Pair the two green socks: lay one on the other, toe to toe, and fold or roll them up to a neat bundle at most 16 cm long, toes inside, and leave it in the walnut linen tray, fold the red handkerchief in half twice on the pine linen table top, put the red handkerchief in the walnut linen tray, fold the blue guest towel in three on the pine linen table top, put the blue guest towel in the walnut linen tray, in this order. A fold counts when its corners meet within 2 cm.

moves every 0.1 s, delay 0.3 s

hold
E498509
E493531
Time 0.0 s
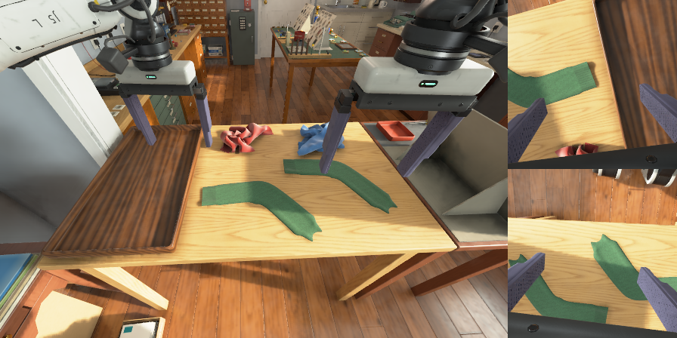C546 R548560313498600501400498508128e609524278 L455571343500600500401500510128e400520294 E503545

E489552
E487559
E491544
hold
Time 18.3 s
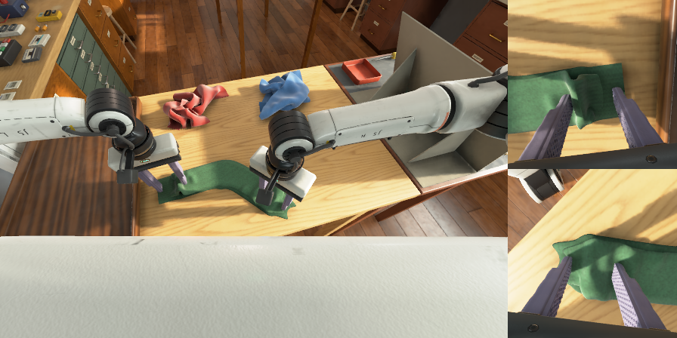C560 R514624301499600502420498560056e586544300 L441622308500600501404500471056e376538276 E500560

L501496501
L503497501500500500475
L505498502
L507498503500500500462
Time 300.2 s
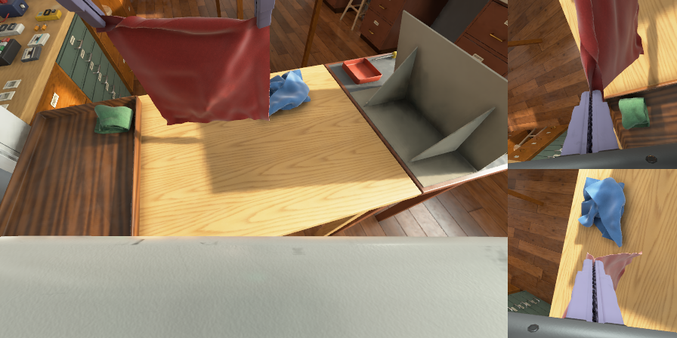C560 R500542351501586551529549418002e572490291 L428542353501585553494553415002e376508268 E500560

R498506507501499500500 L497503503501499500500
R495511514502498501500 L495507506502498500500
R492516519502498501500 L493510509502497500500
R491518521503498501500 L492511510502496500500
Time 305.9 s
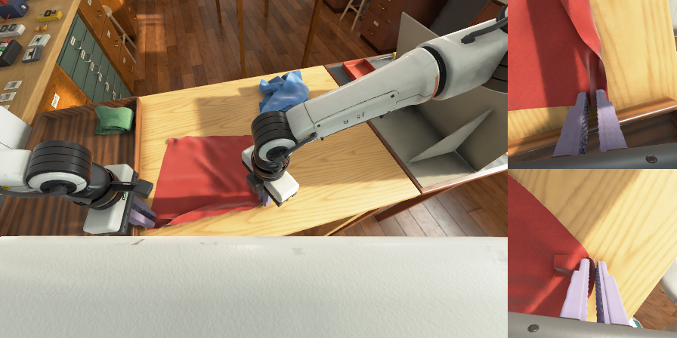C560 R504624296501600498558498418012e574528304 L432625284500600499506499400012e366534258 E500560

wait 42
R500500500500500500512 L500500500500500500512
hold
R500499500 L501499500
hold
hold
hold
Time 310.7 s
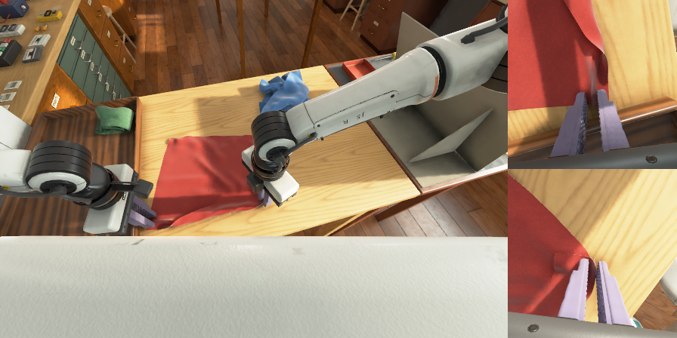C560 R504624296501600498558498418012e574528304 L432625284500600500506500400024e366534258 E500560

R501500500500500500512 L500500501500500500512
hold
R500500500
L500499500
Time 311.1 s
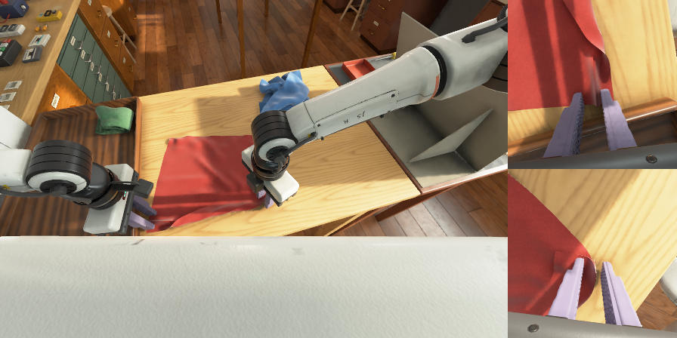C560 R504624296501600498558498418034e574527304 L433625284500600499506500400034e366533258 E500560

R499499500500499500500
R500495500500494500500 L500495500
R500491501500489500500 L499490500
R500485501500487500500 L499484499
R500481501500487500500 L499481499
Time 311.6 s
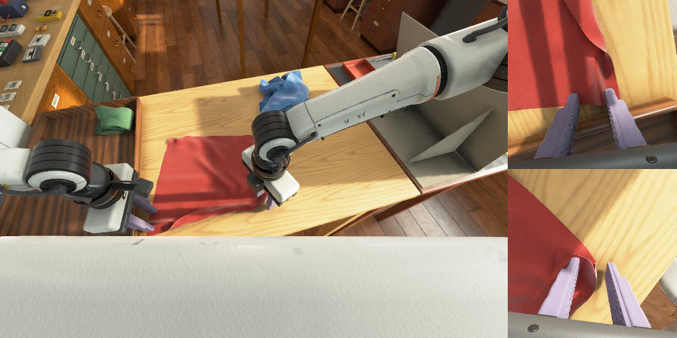C560 R504624296501600498558498419036e574527304 L433624285500600499506499400036e366533258 E500560

R500481500500487500500 L500481500
R500483499500487500500 L500484500
R500487500500485500500 L500487501
R501491501500482500500 L500490502
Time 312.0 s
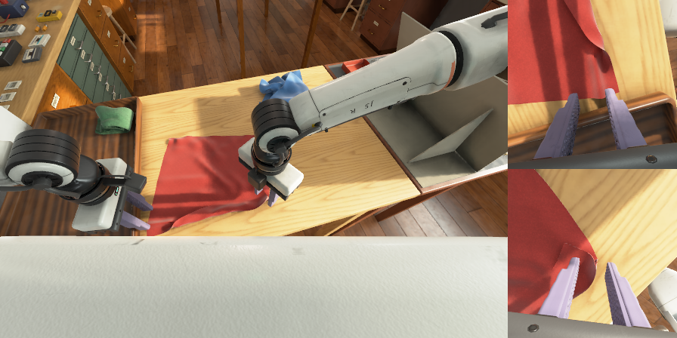C560 R504617296501600498572498430036e575524303 L432618284500600500506500400036e365532256 E500560

R501492502500481500500 L500492503500501500500
R501492503500481500500 L500493504
R502493504500481499500 L500493505500501500500
R502494505500481499505 L500493506
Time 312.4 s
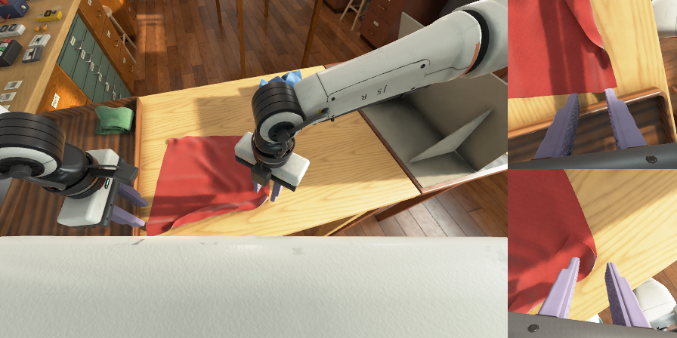C560 R505612296501600499586498449036e577521302 L432612285500600500506500400036e365530254 E500560

R502495507500481500500 L499493508500501500500
R503495508500481500500 L499493509500501500504e503493504
R502495507499481500500e504498498 L500494509500501500500
R502495507499481500500 L500494510
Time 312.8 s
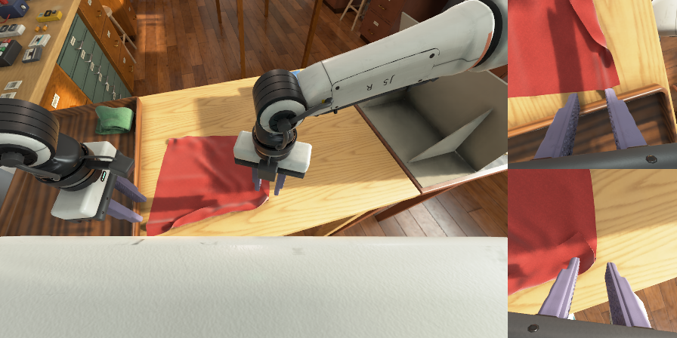C560 R506608297502600499597497476036e578519302 L432609287500600500505500400036e365530255 E500560

R502496508500481500500 L499494511500501500500
R501498507500481500500 L499494511500501500497
R501498507500481500500 L499494511500501500500
R501497507500481500503 L499495511
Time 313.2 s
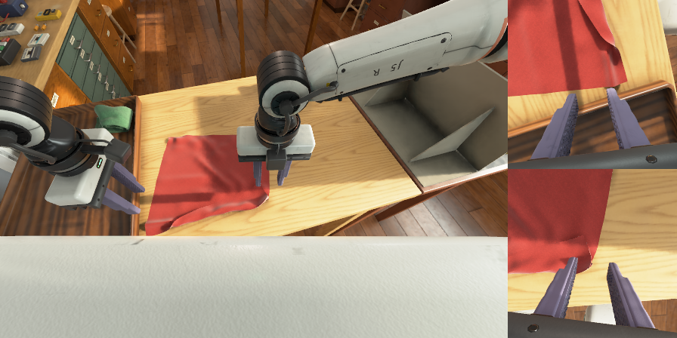C560 R508605300502600499600498505041e579518301 L432605291500600500503500400040e366526256 E500560

R501497507500481500500 L499495512501501500508
R500498506500481500500 L499496512
R499498505500481500495 L499496512500501500500
R499497505500481500500 L499495512
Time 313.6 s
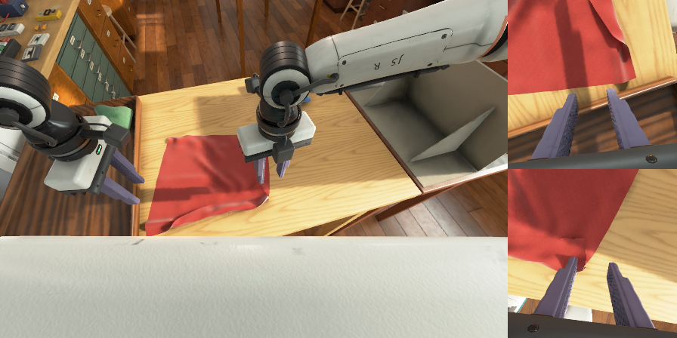C560 R510604304503600500594498534041e580518301 L432602296500600500502500400040e367525259 E500560

R499497506500481500500 L499495512500501500500
R499498506500481500506 L499496511
R499498506500481500500 L499497511500501501500
R499498506500481500500e499498500 L499497511
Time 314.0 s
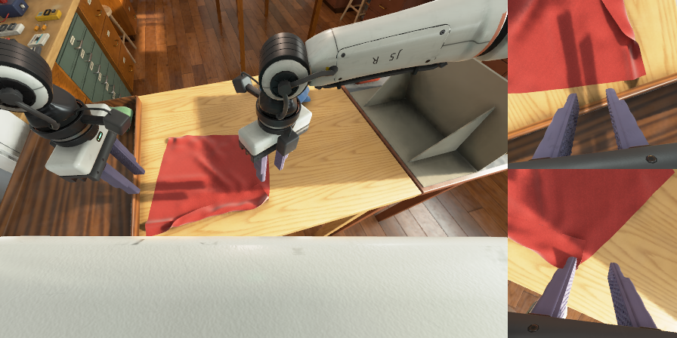C560 R510603306502600501580498559044e580519301 L431600301500600500500500400038e368524261 E500560

R499498505500481501500 L499496511500501500500
R499498505500481500500 L498497511
R499498505500481500500 L499497510500501500500
R498499505500481500500 L500498509500501500504
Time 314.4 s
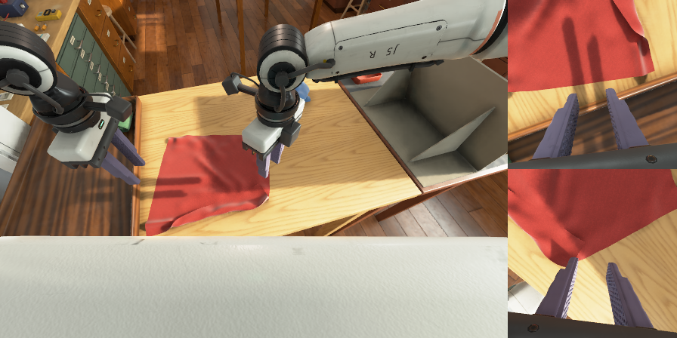C560 R510602310502600501560498580040e580519301 L431599306499600500499500400038e369523264 E500560

R500499505500481500500 L500497508501501500500
R500499504500481500500 L500497507501501500500
R500499503500481500500 L499498506500501500497
R500499503500482500500 L499498505500501500500
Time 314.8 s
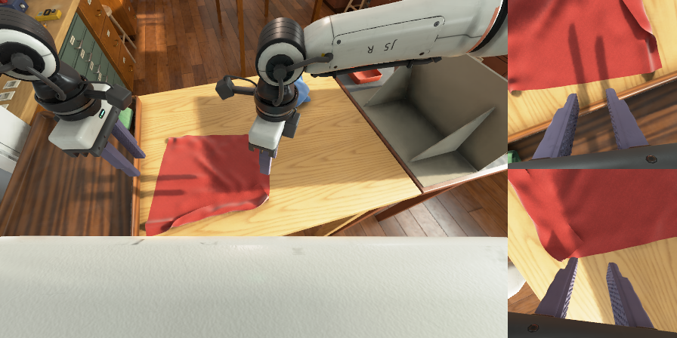C560 R510601313502600502534498594040e580520301 L430597310500600499497499400038e371522266 E500560

R499499502500489500500
hold
hold
R501500500500500500500
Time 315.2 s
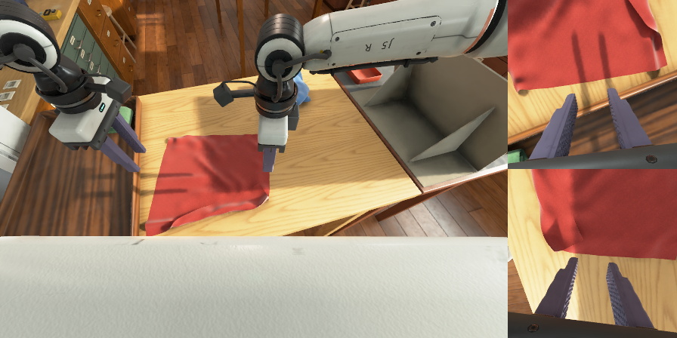C560 R510601315501600502506498600040e580521302 L430596313500600500496500400042e371522267 E500560

hold
R500500500
hold
hold
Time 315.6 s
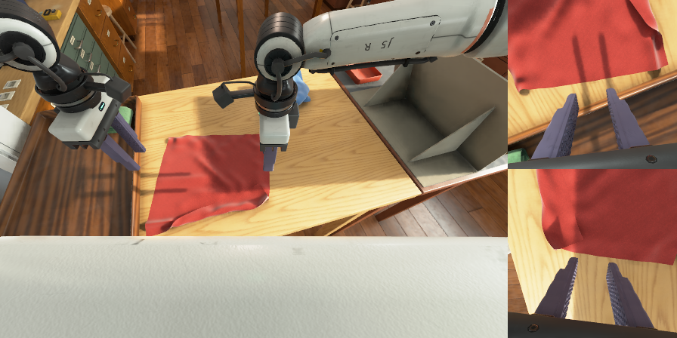C560 R510601315501600502503498600040e579521302 L430596313500600500496500400040e371521267 E500560

hold
R500508500 L502511500
R500516501 L503522500500499500500
R500523501 L503529501
R501526500 L504532501500499500500e504506509
R501527500 L504534500500499500500
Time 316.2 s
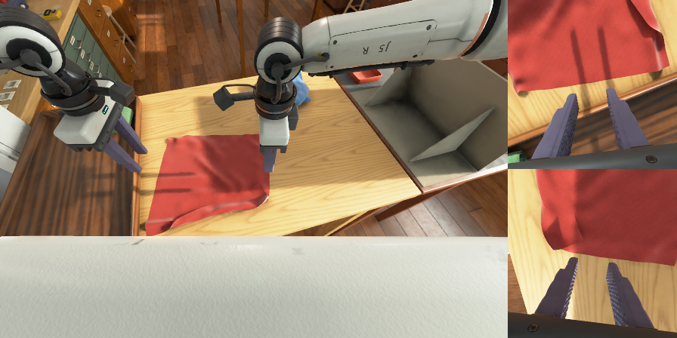C560 R510603315501600502503498600040e579521302 L431599313500600500496500400040e371522267 E500560

R500526500 L504534500500499500500
R500523500 L502529500
R500518500 L501522501501499499500
R500514500 L500516501
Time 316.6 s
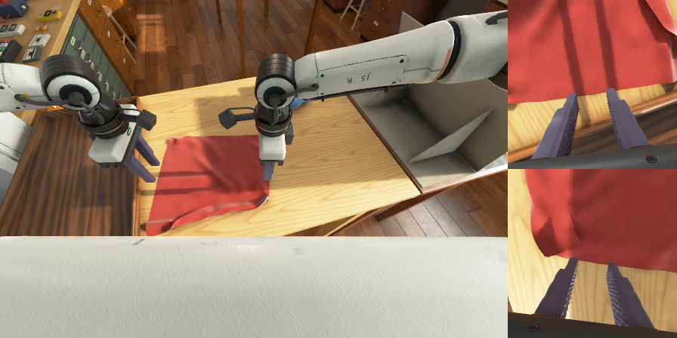C560 R511615315501600502503498600040e578528303 L432614313499600499498499400040e373526271 E500560

R500511500 L500512500
R500509500 L501509500
R500508500 L501507500
R500506500 L500505500
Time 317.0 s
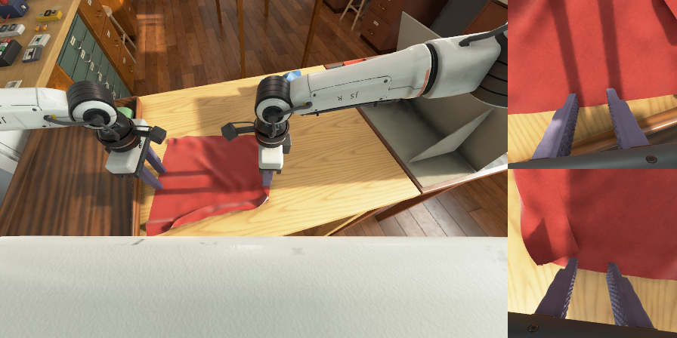C560 R511622316501600502503498600040e577532303 L433623314500600500499500400040e375530274 E500560

R500505499 L500505500
hold
hold
hold
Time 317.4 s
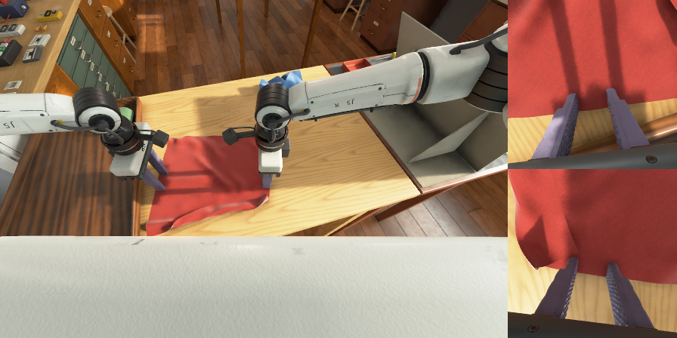C560 R511625316501600502503498600040e577535304 L433626314500600500499500400040e375531274 E500560

R500503500500499500494 L500505500500500500495
hold
hold
hold
R501503500500501500495 L500505500500500500495
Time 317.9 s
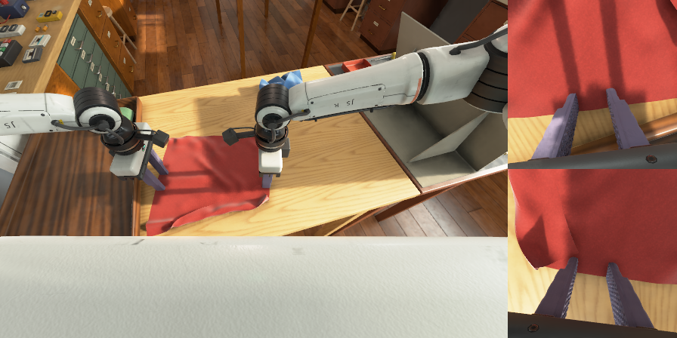C560 R510625316501600502502498600040e577535304 L433626314500600500499500400040e375532275 E500560

hold
hold
R501503500500500499495 L500505500500500500494
hold
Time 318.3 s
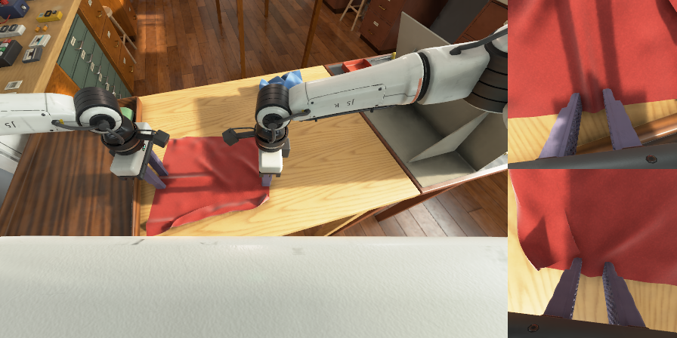C560 R510625316500600502502498600030e577535304 L433626314500600500499500400030e375532275 E500560

hold
R500503500499500500495 L499505500500500500495
hold
hold
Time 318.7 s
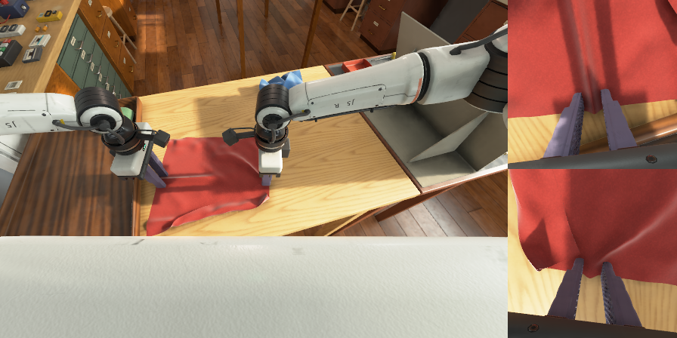C560 R510625316501600502503498600025e577535304 L433626314500600500499500400025e375531275 E500560

R501503500500500500494 L499505500499500500495
hold
R501503500 L499505499500500500500
R501503500500500499495 L499505499500500500495
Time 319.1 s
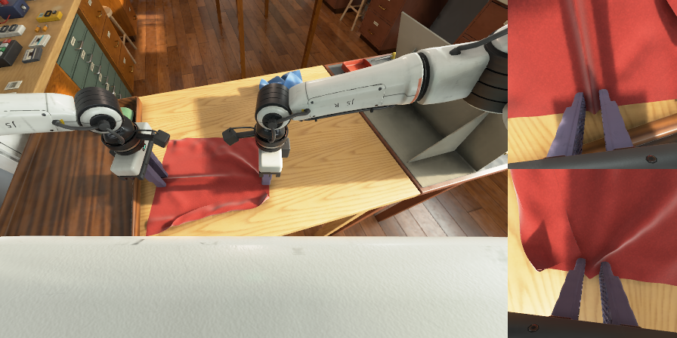C560 R510625316501600502503498600020e577535304 L433626314500600500499500400020e375532275 E500560

hold
hold
R501503500500500500497 L499505499500500500497
hold
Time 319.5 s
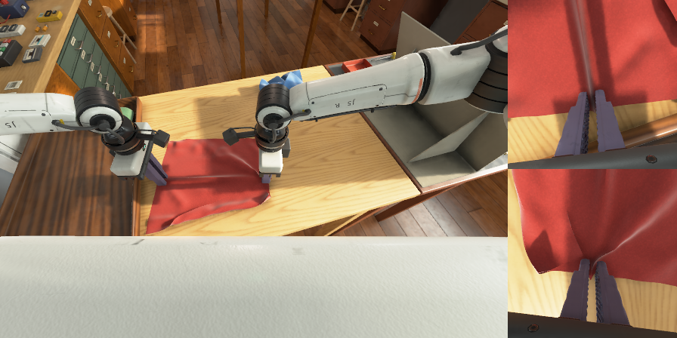C560 R510625316500600502503498600010e577535304 L433626314500600500499500400010e375532275 E500560

R501503500499500499503
R501503500499500499495 L499505499499500500495
hold
hold
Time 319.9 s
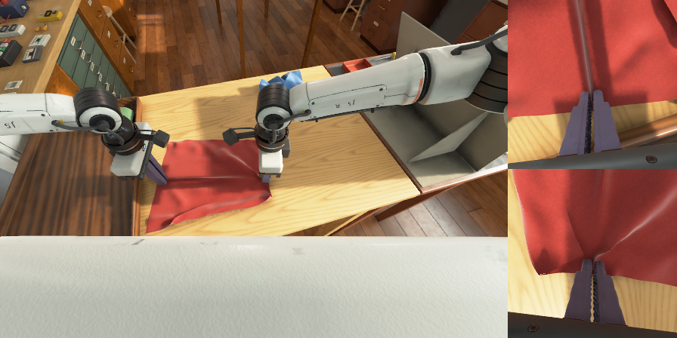C560 R510625316500600502502498600004e577535304 L433626314500600501499501400005e375532275 E500560

hold
hold
hold
hold
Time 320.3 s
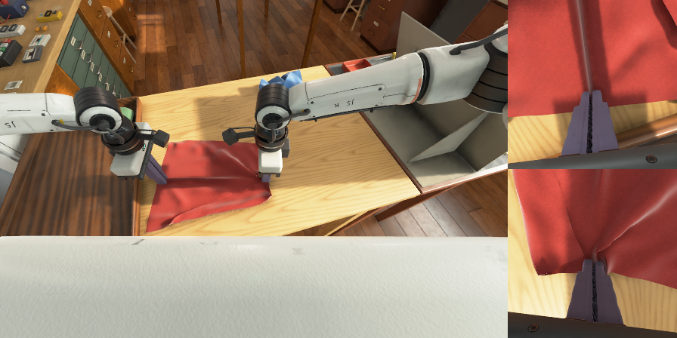C560 R510625316501600502502498600002e577535304 L433626314500600500499500400002e375532275 E500560

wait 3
R501499500 L499501500
R501494500500499500500 L499496500500501500500
R502489500 L498490501
R502486500500499499500 L499485501500501500500
R502484501500499499500e501487500 L499484501e500491498
R502483501 L498483502500501501500
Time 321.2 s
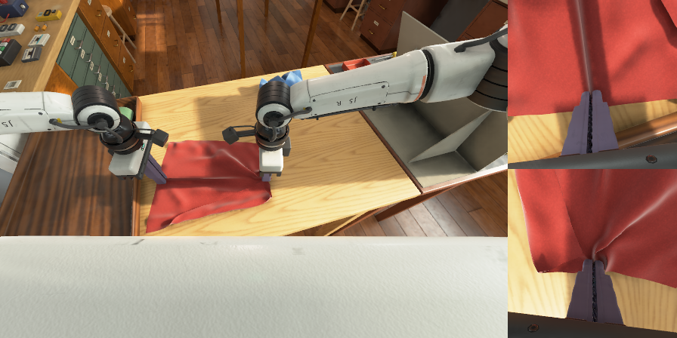C560 R511623315500600502502498600002e577534303 L433624314500600500498500400002e375531274 E500560

R502481501 L498481502
R503479502 L499480503
R504478504 L500479505499501500500
R504477506 L500477507
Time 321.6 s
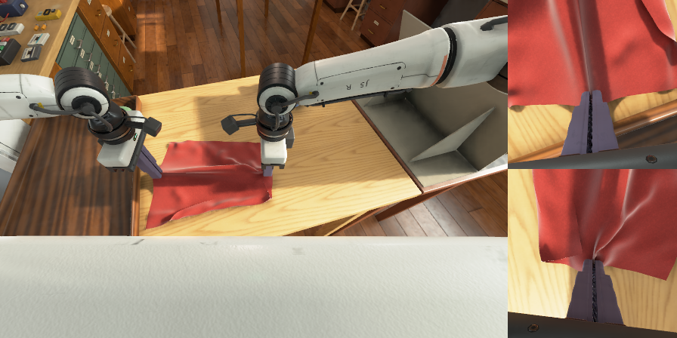C560 R511615316500600502501498600002e579528303 L433616314500600501497501400002e374527273 E500560

R503476507 L500475508
R503475508 L501474509
R504476509 L502475509
R504478510 L502477510
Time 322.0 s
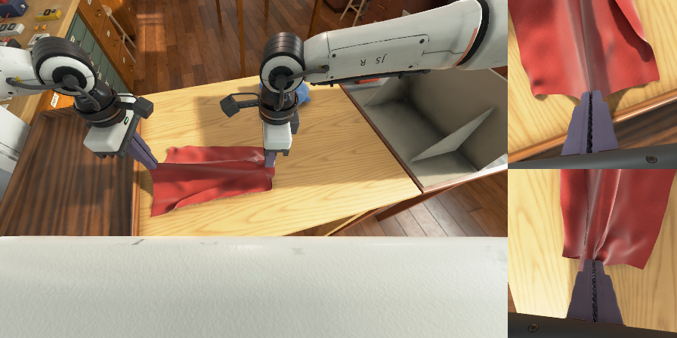C560 R512605317500600502501498600002e580524302 L433606317501600500496500400002e374524272 E500560

R505481511 L501480511e506489506
R505484510 L501483512
R505487511 L501487512
R504489513500501499500 L501489514
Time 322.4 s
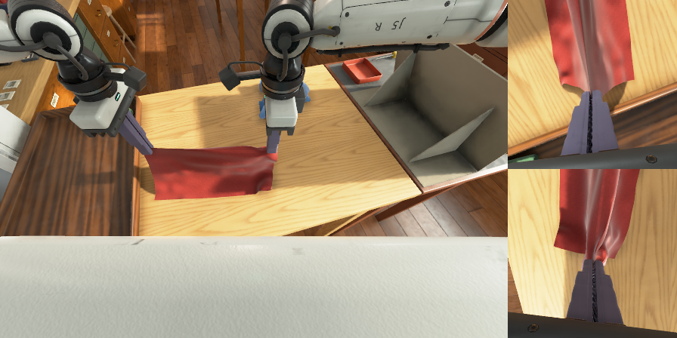C560 R513595321500600502501498600002e581519301 L434596321501600500496500400002e375521273 E500560

R504490515 L502490516500501501500
R505491517 L503491518
R506491518 L504491519
R506492519 L504491520
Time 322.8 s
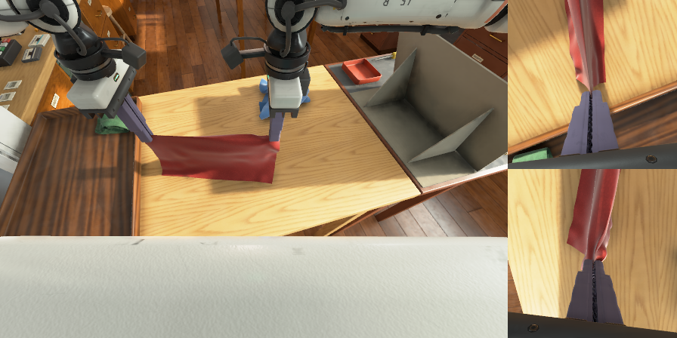C560 R514590326500600502501498600002e582517300 L435591326501600500496500400002e378518276 E500560

R505492519 L503492521
R504493520 L502493521
R504493519 L502494519
R504494517500501499500 L502494518
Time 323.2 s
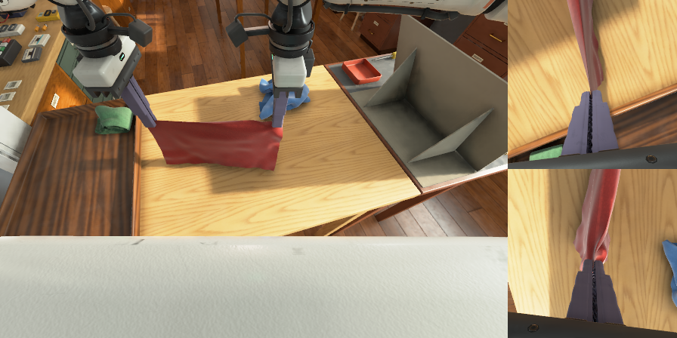C560 R516586334500600502501498600002e580516301 L437587335500600499495499400002e383517281 E500560

R504495516 L502495516
R504497513 L502497513501501500500
R503498510 L501498509
R502499507 L500499506
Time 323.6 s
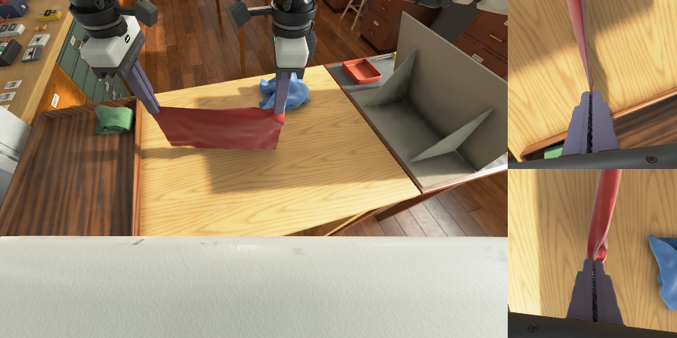C560 R517583341501600501502499600002e578516301 L439584343500600499495499400002e388516286 E500560

L499500503500500501500
hold
hold
hold
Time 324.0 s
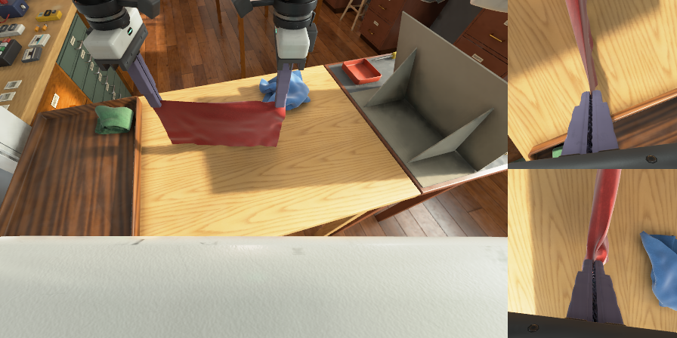C560 R518582345501600501502499600002e576516302 L440583346501600500494500400002e391515288 E500560

hold
hold
hold
hold
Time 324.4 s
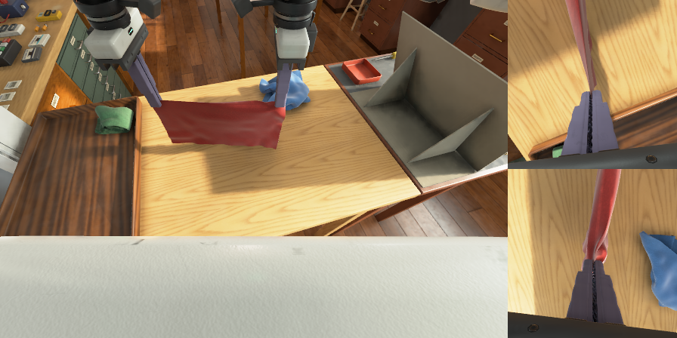C560 R518582345501600502502498600002e576516302 L439583346500600500494500400002e391515288 E500560

hold
hold
hold
hold
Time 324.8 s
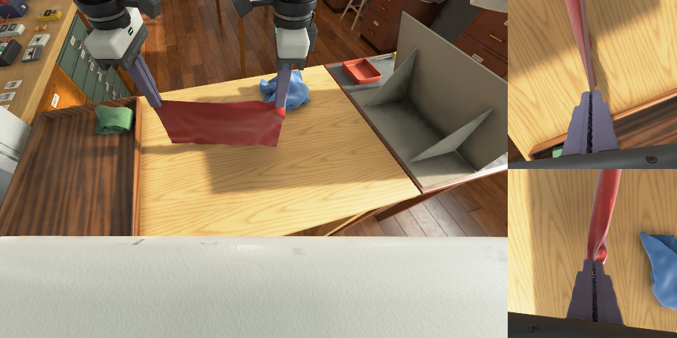C560 R518582345501600502502498600002e576516302 L439583346500600500494500400002e391515288 E500560

hold
hold
hold
hold
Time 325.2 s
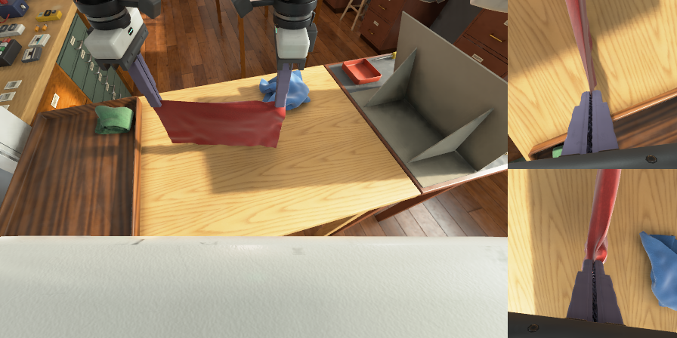C560 R518582345501600502502498600002e576516302 L439583346500600500494500400002e391515288 E500560

hold
hold
hold
hold
R501496498 L500498498
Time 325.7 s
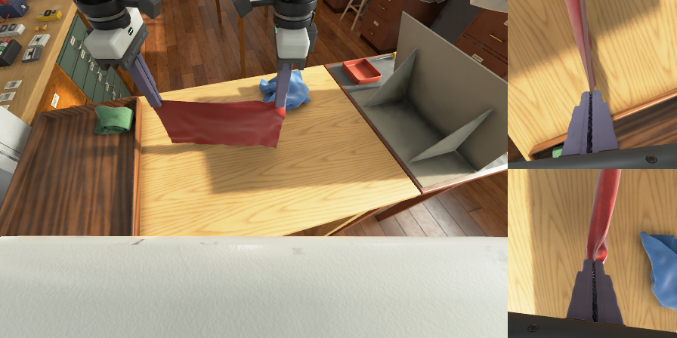C560 R518582345501600502502498600002e576516302 L439583346500600500494500400002e391515288 E500560

R502492495 L500497495
R502490492 L499496492e497495495
R502491489500501500500e506492496 L499497489
R503495483 L500499483
R503498476 L501500475
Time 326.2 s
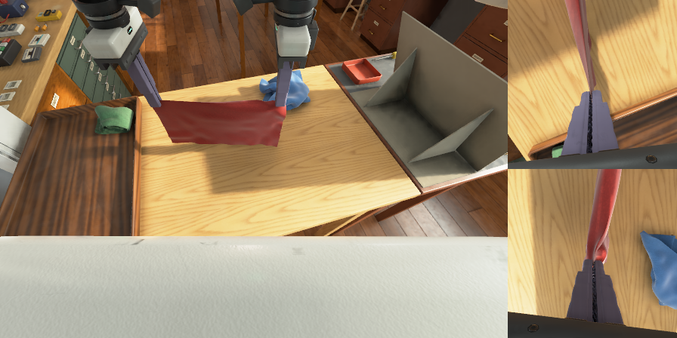C560 R518580344501600502502498600002e577515301 L440582345500600500494500400002e390515287 E500560

R505501464 L502500465
R506500455 L504500456
R507500448 L505501448
R506500445 L504502444e482500478
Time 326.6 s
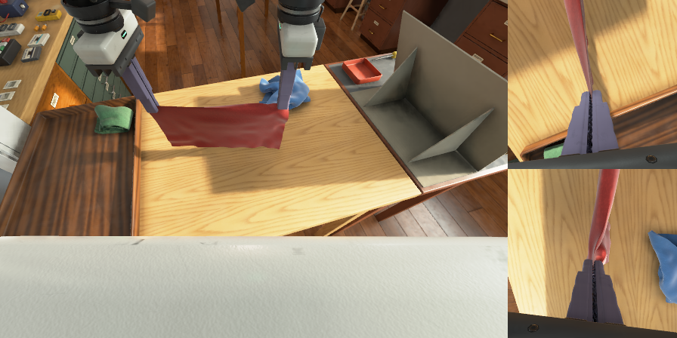C560 R519577337500600502503498600002e581512299 L440581337500600501494501400002e387513283 E500560

R505500444 L504502443
R505500446e511491491 L504501445
R506500451 L504501451
R506500458 L503502458
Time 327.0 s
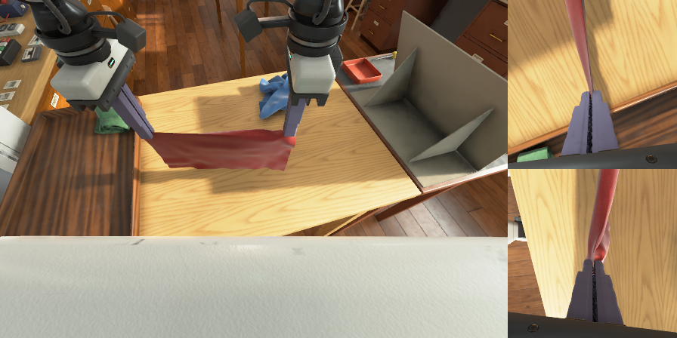C560 R521577316500600503503497600002e590510295 L442581316500600501494501400002e378513274 E500560

R505501469 L502503469e495499491
R504502480 L501503480
R503504492 L500504493498500500500
R502505503498500499500 L500506502
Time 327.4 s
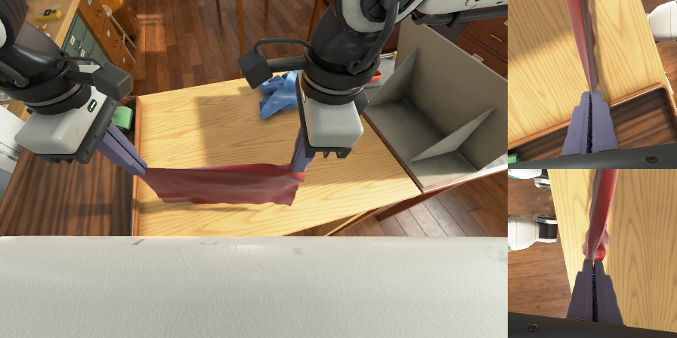C560 R522577295500600503503497600002e595507291 L444581295500600501494501400002e373514267 E500560

R501508511 L499507510498500501500
R501510514498500499500 L499507515498500501500
R501511516498500500500 L499508517
R500511517 L499510517499500501500
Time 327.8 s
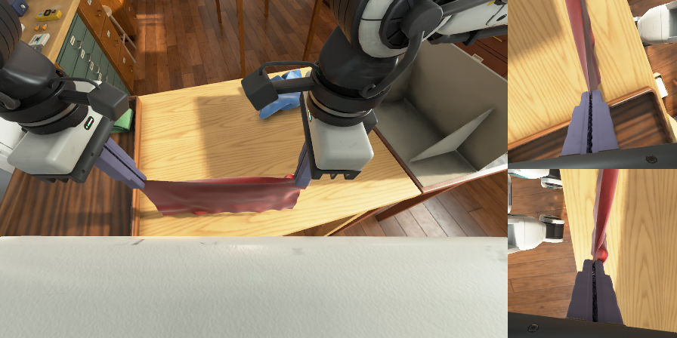C560 R523578291500600501503499600002e595507291 L444583291501600499494499400002e372514266 E500560

R501512516499500499500 L499511517498500501500
R502514517498500499500 L499513517498500500500
R501515519498500500500 L499514518498500500500
R501516519498500500500 L499514518498500501500
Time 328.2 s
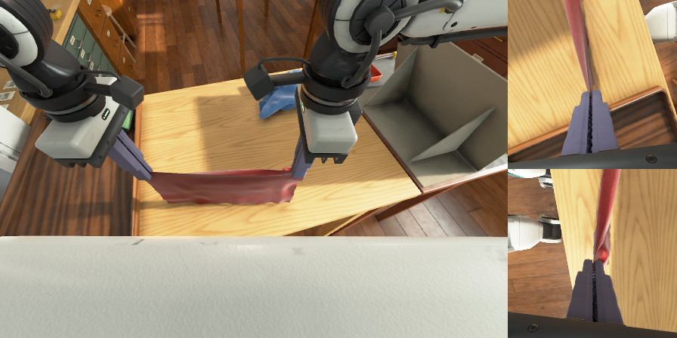C560 R523583297500600498503502600002e595511293 L444586298500600497494497400002e375515270 E500560

R501518519498500499500e495508505 L500515518498500501500
R502519519498500499500 L500516518498500500500
R502518518498500499500 L499517518498501500500e509503512
R501518518497500500500 L499518518498500500500
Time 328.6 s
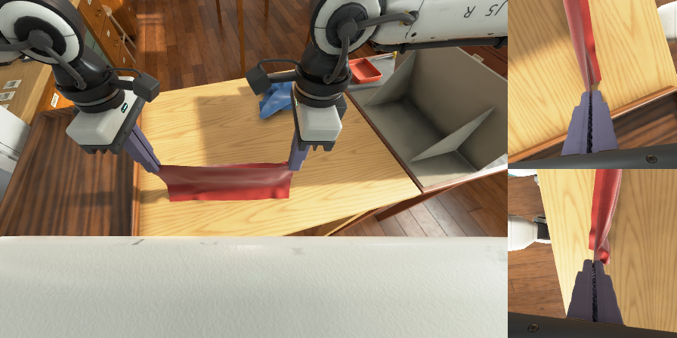C560 R523589305500600495503505600002e594516295 L445592306500600493494493400002e378517275 E500560

R501520518497500500500 L500518519498500501500
R501521519498500500500 L500519519497500501500
R501521519498499499500 L500519519497500500500
R501520518498499499500 L499520518498500500500
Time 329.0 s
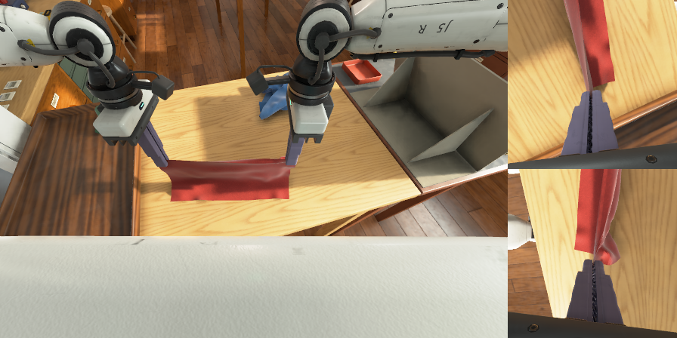C560 R523597313500600491503509600002e591520297 L445599313500599489494489401002e382520281 E500560

R501519517498500500500 L499520517498500501500
R501519516497500500500 L499519515498500501500
R501520514497500500500 L499518514498500500500
R501520512498500499500 L499517513497500500500
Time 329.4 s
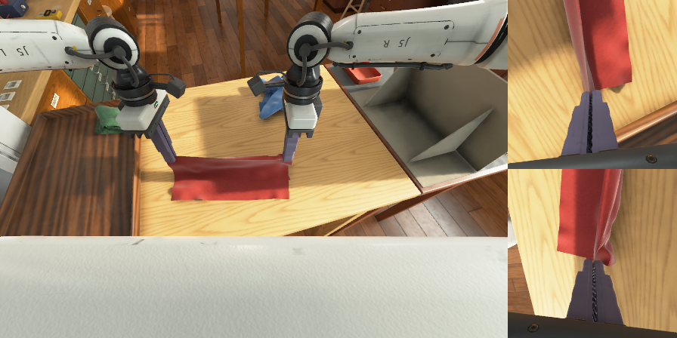C560 R524605321501599487502513599002e587526300 L445607321500599485494485401002e387524287 E500560

R501520512498500499500 L500517512497500500500
R501519512497500500500 L499517512498500501500
R502518510497500500500 L499517510498500501500
R502517509498500499500 L499516508497501500500
